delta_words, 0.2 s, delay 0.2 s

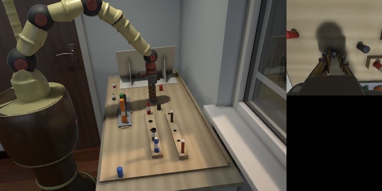R 14 696 1180, 0 100 0, 11 0 -99, 22. Base. Camera 732, -3 49 87, 100 7 0

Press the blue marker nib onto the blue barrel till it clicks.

R right 0 tipaway 0 close 12 B500500500
